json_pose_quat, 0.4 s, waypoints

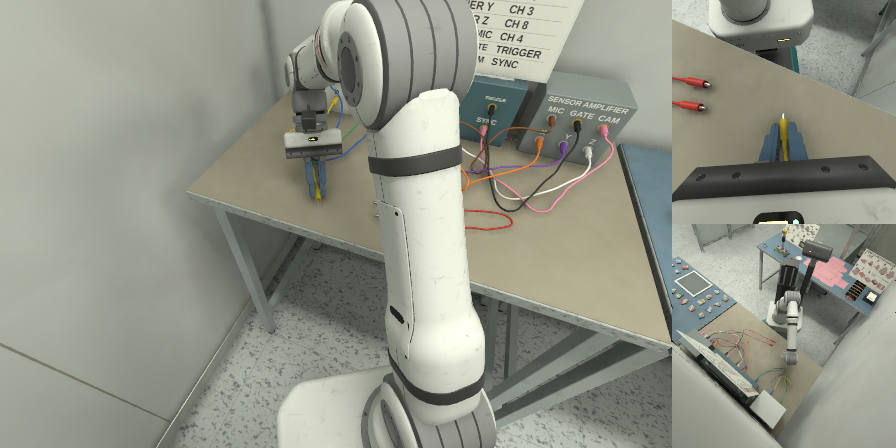R 489 89 16, -50 2 -87, 3 100 0, 11. Base. Head -10 49. Camera 0 135 475, 64 -11 -76, -17 -98 0
{"arm": {"position": [0.489, 0.089, 0.016], "rotation": [0.258, -0.012, -0.966, -0.006], "gripper": 0.011}, "base": [0.000, 0.000, 0.000], "head": [-0.175, 0.859]}

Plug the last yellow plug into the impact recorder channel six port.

{"arm": {"position": [0.489, 0.092, 0.013], "gripper": 0.000}}
